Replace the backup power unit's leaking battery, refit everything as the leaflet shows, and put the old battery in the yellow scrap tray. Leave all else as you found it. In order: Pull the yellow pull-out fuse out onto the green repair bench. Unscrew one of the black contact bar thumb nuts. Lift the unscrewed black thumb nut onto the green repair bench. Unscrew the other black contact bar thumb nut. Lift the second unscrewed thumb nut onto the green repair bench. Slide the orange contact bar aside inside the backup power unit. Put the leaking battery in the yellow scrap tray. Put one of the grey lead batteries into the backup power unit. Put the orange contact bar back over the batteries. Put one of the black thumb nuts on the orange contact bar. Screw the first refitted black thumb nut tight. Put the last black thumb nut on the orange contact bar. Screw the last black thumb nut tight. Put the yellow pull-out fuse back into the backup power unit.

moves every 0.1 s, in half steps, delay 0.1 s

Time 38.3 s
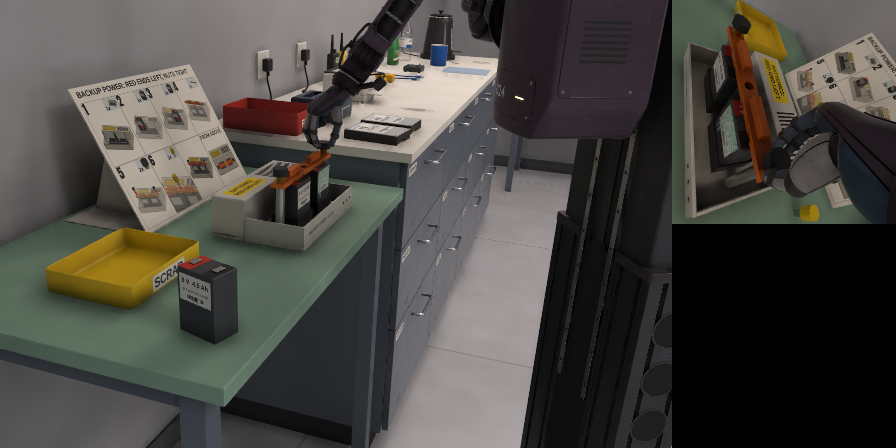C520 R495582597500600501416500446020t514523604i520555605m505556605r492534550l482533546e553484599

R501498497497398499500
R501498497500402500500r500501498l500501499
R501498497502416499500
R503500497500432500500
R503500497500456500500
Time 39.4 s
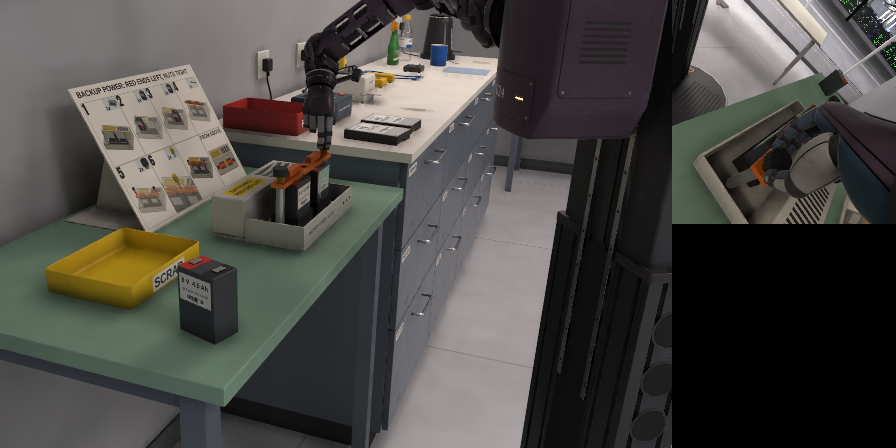C520 R495582597499600500500500400020t513523604i520555605m505556605r492535547l482535543e543500600

R502498495500534500500t500498500i500502500m500502500
R501498496500560500500t500496500i500504500m500504500
R501498497500582500500t501494500i500508500m500508500r500500501l500500501
R501498496500596500500t501494500r500500502l500500501
R499496496500606500500t501497500i500504500m500503500r500500504l501499504
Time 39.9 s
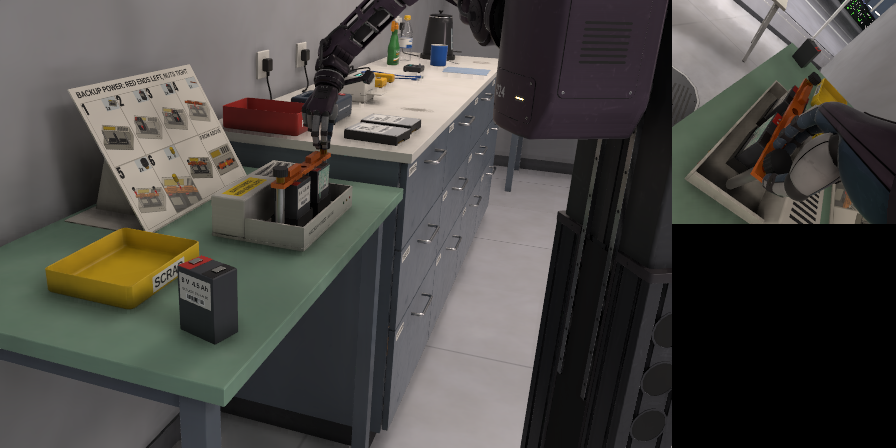C520 R495582597500600500462500408030t512518604i520559605m505561605r492534548l481534544e545492599

R499496498500606500500
R499498498500606500500m500499500l500500503
R501500497502606499500r500500502l500500502
R501500497502606499500e572534519
R501500497500606500500r500500502l500500501
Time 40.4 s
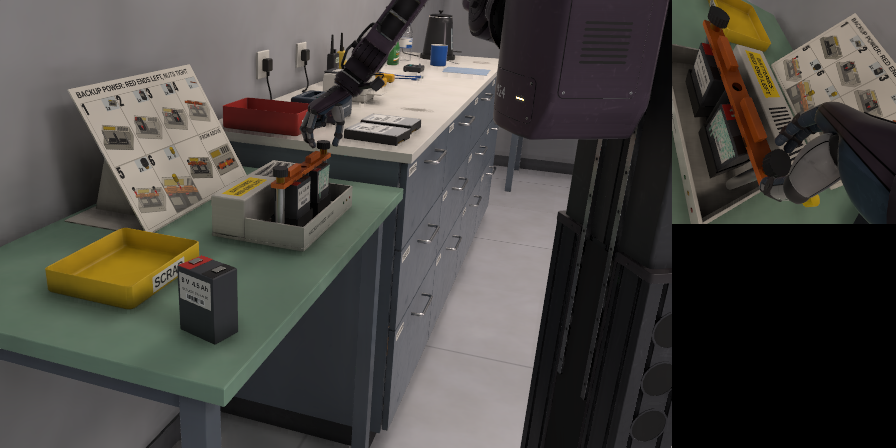C520 R495581597500600500402500480036t513515604i520563605m505564605r492534552l482534548e558485600

R496498499501600502500r500500502l500499501
R495498498502594499500
R495498498502578499500
R495498498503558501500
R497500499503532501500
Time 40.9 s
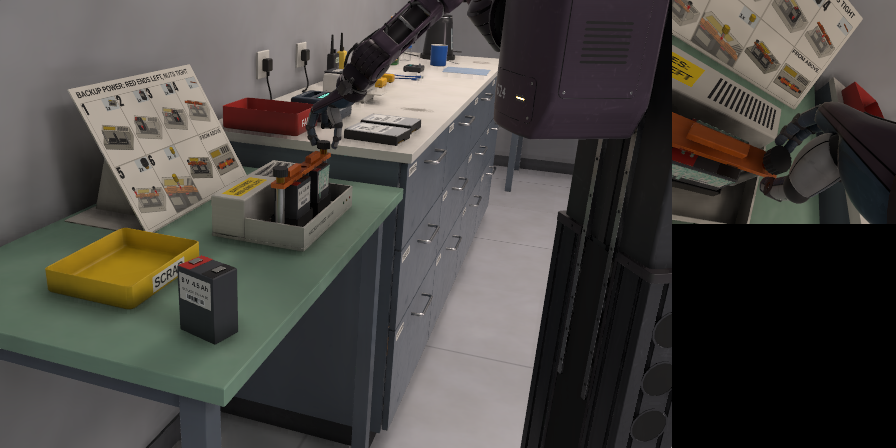C520 R496581597501600499421501562036t513515604i520563605m505563605r492534555l482532550e564496603

hold
hold
hold
hold
R497498499
hold
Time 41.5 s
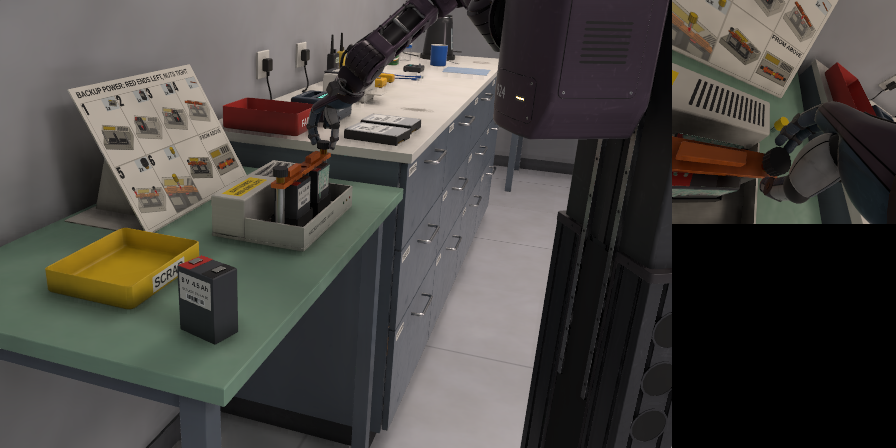C520 R495581597500600500431500572036t513515604i520563605m505563605r492534555l482532550e562498604

R497500499
hold
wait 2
Rt500505500i500495500m500495500
R499498498500498500500
Rt500505500i500495500m500494500
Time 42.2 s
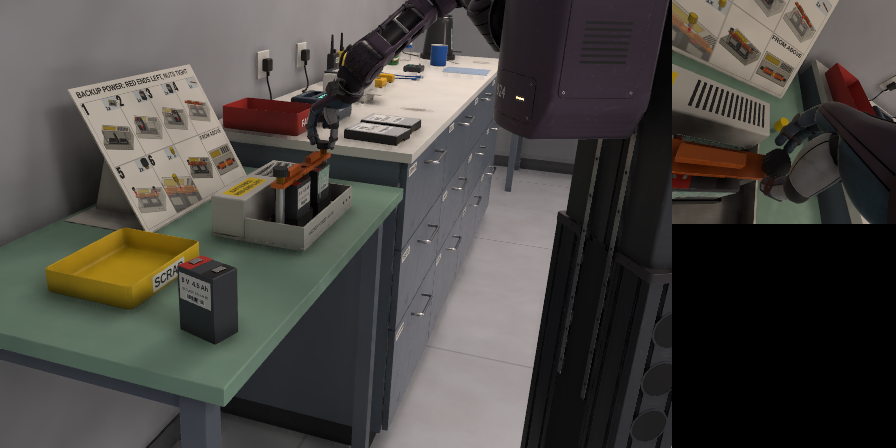C520 R495581597500600500431500572034t513516604i520562605m505562605r492534555l482532550e562498604

R499500498500496500500t500504500i500495500m500494500
R501500497500494500500t500504500i500495500m500494500
R501500497500486500500t500499500i500495500m500499500
R501500497500466500500t499501500i500499500m500498499
R503500497500442500500t500511497i499495498m500493497
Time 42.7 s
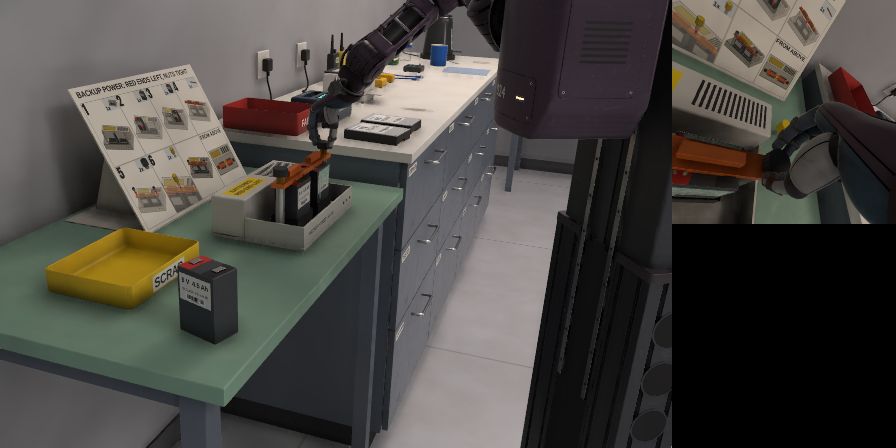C520 R495581597500600500427500568024t513520605i520556606m506556606r492534555l482532550e562497604

R503500497500420500500t501522494i499491497m499489496r500500497l501501498
R501500497500406500500t502527490i498486495m499486494
R501500497500398500500
R499498498500396500500i498486495m500485494r500500498l500500498
R497498499500394500500r500500498
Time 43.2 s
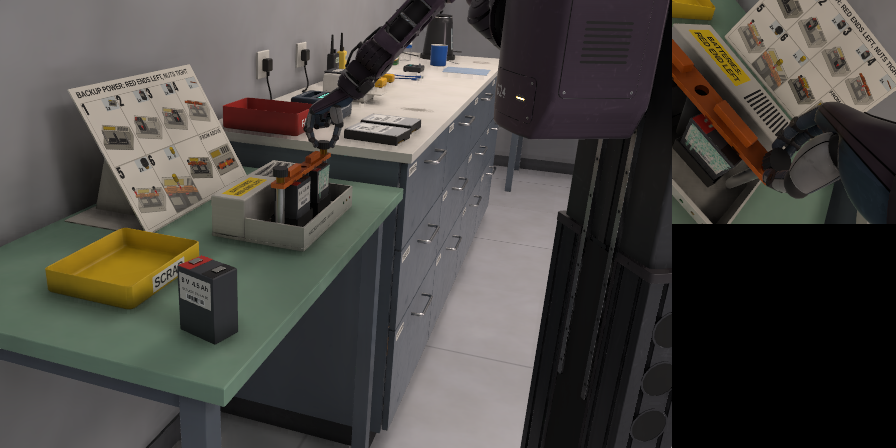C520 R495581597500600500400500502020t514523604i520555605m505556605r492534552l483533548e563488601

R499498498500392500500r500500498l500500498e432498488
R501498497500394500500
R501498497500396500500t500527490i497488496m500487495r500500498l500501498
R501498497500400500500
R500498500500406500500
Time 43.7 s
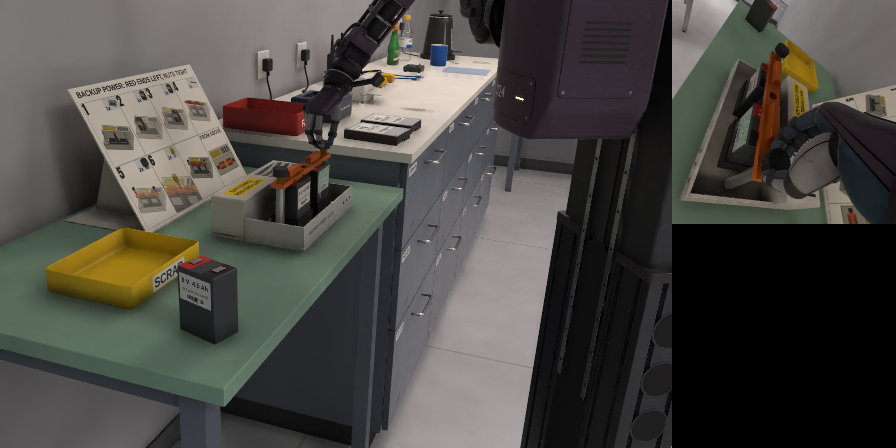C520 R495581597499600500442500419020t515522604i521554605m505554605r492534550l482534545e547488599

R500500500500422500500t500526490i498487496m499487494r499501498l500501498
R502500499502442499500
R502498499502470499500
R500498500500490500500t499522492i498489496m501488495r500501499
Rt499518494i498491497m501490496
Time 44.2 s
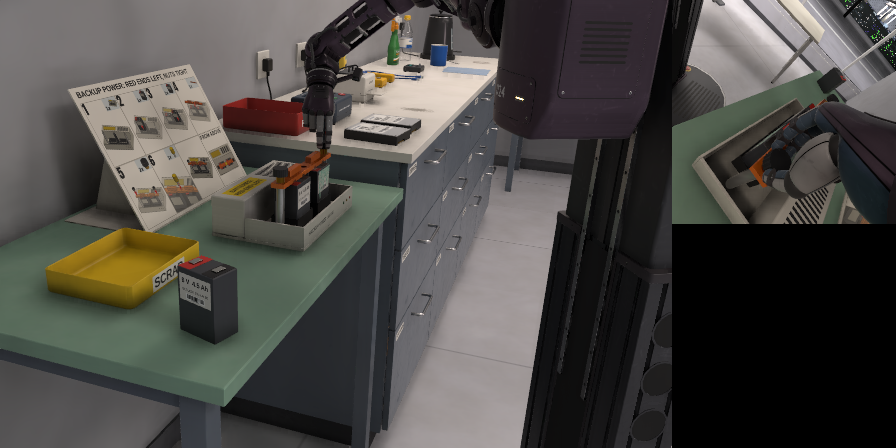C520 R495581597500600500499500400020t514523604i520554605m504555606r491535547l482535543e542499600

Rt499519494i498490497m501489496r500501500
Rt499516495i499492497m500491496
R502498499502504499500t500505499i500497499m500496499
R502498499502510499500t500499500i500501500m500501500
R499498498500532500500t500497500i499503500m500502500r500499500
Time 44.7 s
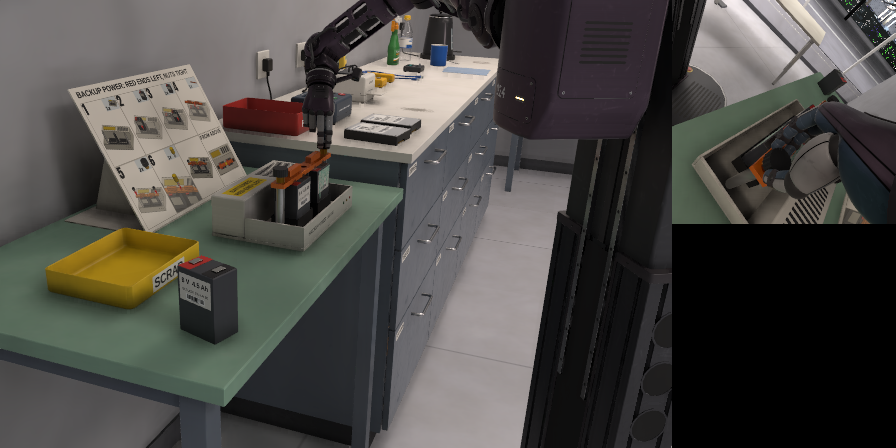C520 R495581597500600500499500400021t513522604i521555605m505556606r492536547l482535543e542499600

R499498496500558500500t501495500i499505500m500504500
R499500496500582500500t500493500i499508500m500507499r500499503l500499503
R501500496501598502500t500495500i500506500
R501498497501604502500t499498500i500503500m500503499r500499503l500498505
R501498497500606500500r500499505l500499503
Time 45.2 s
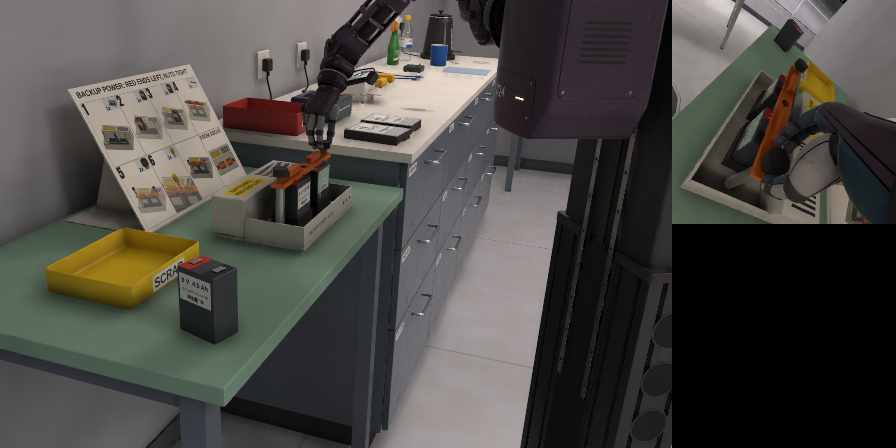C520 R494581597500600500445500416036t513515604i520563605m505563605r492535549l482534545e546489599

R501498497500608500500i500499500m500499500l500500503
R501500497500606500500l501500501
R501500497500606500500r500500502l501500501e574536519
R501500497500604500500l500500501e555550519
R497498499502600499500
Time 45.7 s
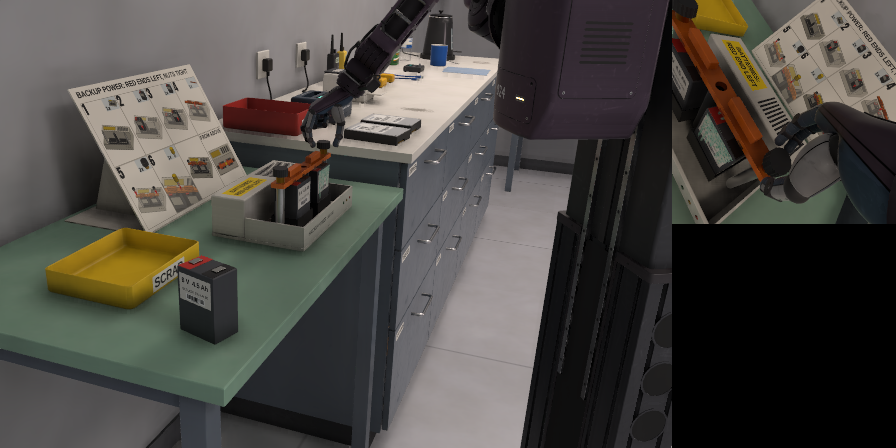C520 R495581597501600500400501499036t513515604i520563605m505563605r492534554l482533549e562487601

R495498498502594499500l500500501
R495500498502578499500
R495498498503558501500
R497500499503534501500
hold
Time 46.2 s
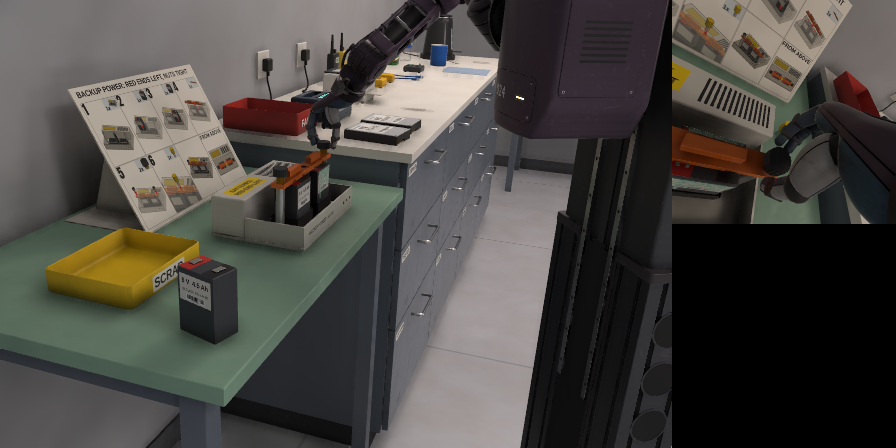C520 R495581597501600499427501569036t513515604i520563605m505563605r492534555l482533550e562497603

hold
hold
R499498498500498500500t500505500i500495500m500495500
R497498499500496500500
Rt500505500i500495500m500495500
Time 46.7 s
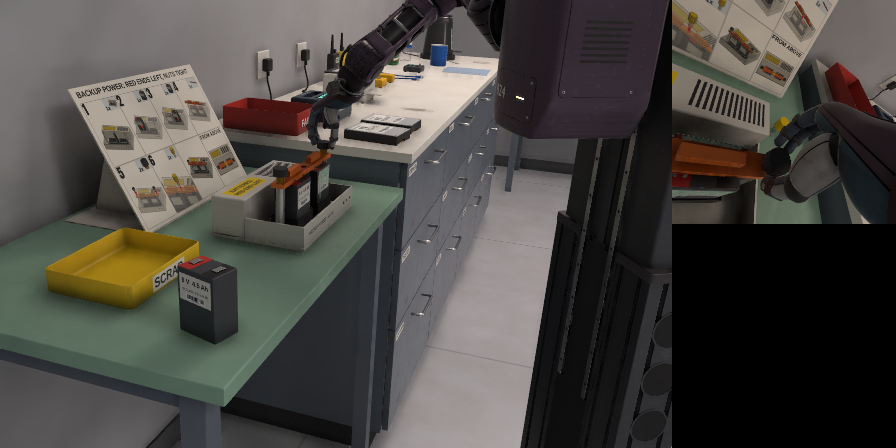C520 R495581597500600500431500572031t513517604i520561605m505561605r492534555l482533550e561498604

R499500498500496500500t500504500i500495500m500495500
R499500498500494500500t500504500i500495500m500495500
R499500498500486500500t500499500i500495500m499500500
R499500498500466500500t500506499i499497499m500498499
R501500497500442500500t501517495i499494498m500493497r500501498l500500498
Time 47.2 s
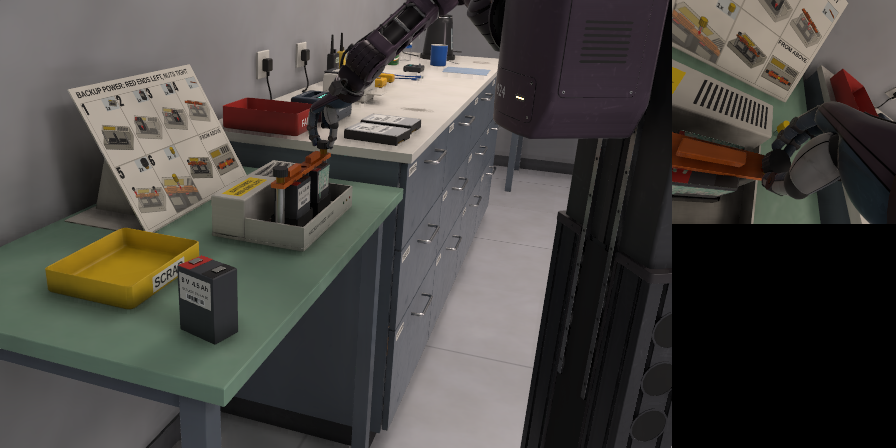C520 R495581597500600500424500565024t513519605i520555606m505557605r492534555l482533550e562497603

R501500497500420500500t502525491i498490496m500489495r500500497
R502498499500404500500t502527490i498489496m500488495l501500498
R502498499500398500500t501525491r500500498l501501498
R500496500501396502500t500524491i499488496r500500498
R500496500501394502500r500500498l500500498
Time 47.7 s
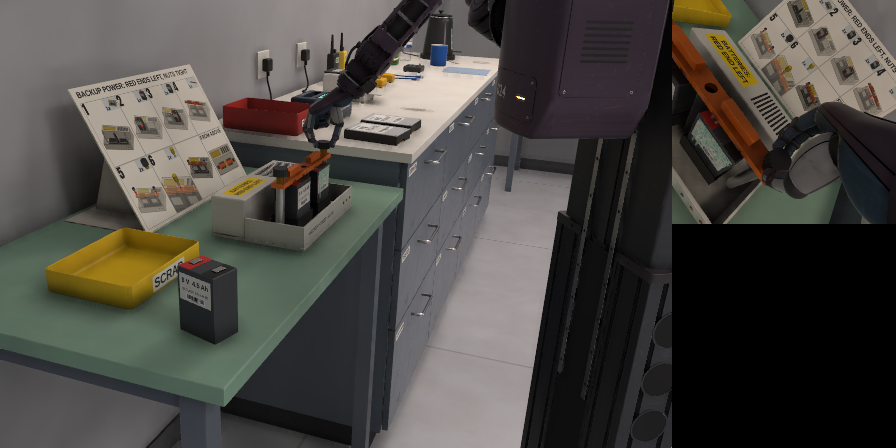C520 R495581597500600500400500492020t515523604i519555605m506556605r492534552l482534547e562488601

R500498500501394502500r500500498l500500498
R501498497500394500500e448524497
R501498497500394500500t499524491r500500498l500500498
R499498498499398498500
R499498498502408499500
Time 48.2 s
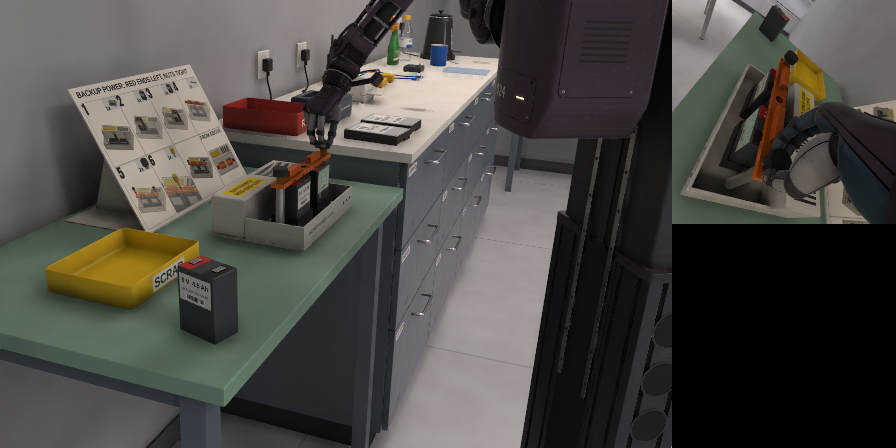C520 R495581597499600500450499413020t514523604i521554605m506556605r492534549l482534544e547488599

R499498498502424499500r500501499l500501499
R499498498500442500500
R499498498500468500500
hold
Rt499521493i498491497m499489496r499501499
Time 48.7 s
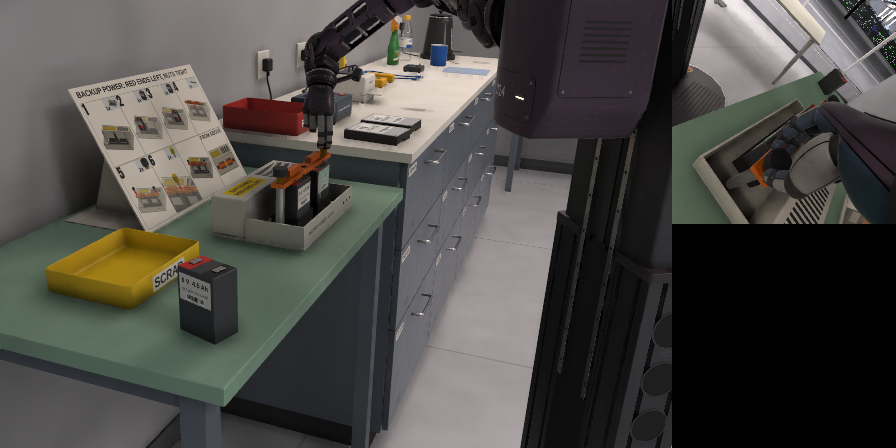C520 R495581597500600500500500400020t514523604i521554605m506556605r492535548l482535543e542498600

R499498498500500500500t499517495i498493498m499492497
hold
Rt499519493i498492497m500490496r500501499
Rt499516495i499493498m500492497
R499498498500504500500t500505499i500498499m500497499
R501498496500510500500t500499500i500501500m500501500r500499500
R500498494500532500500t500497500i500503500m500503500
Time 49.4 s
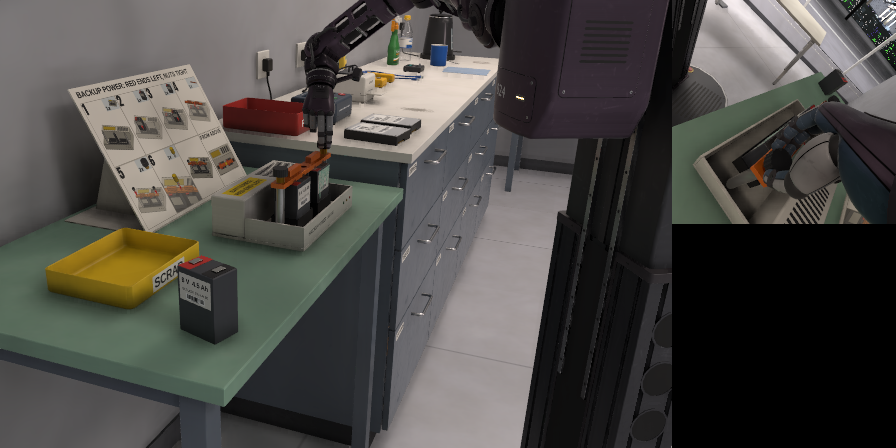C520 R495581597500600500499500400021t513522604i520555605m506557605r491536547l482535543e542499600

R500498494500558500500t500495500i500505500m500505500
R501498496500582500500t500494500i500507500m500506500r500500501l500500502
R501498497500598500500t500495500m500504500r500499505l500499503
R502498499500604500500t500498500r500499504l501498505
R502498499500606500500
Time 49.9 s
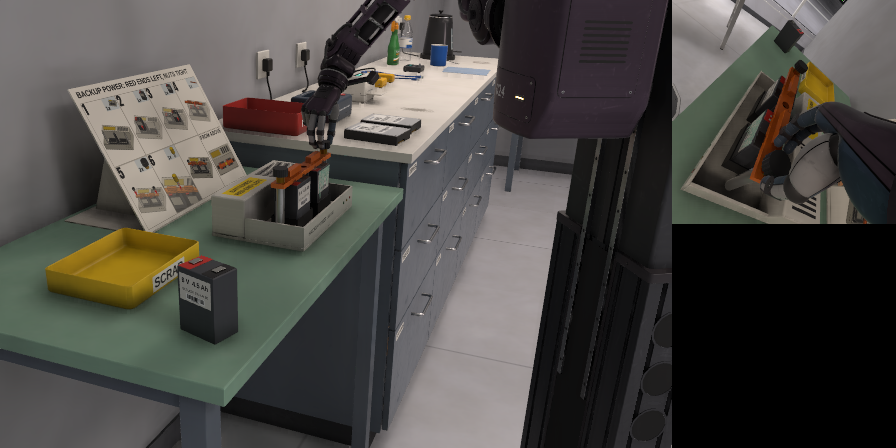C520 R495581596500600500453500412034t513516604i520561605m506562605r492535548l482535544e546488599

R500498500501606502500t500501500r500500504l500500503
R500500500502606499500l500500502
R502500499501606497500r500500503e574536519
R501500497500606500500l500500501e560552519
R495498498501602502500r500500501l500500501e526552514
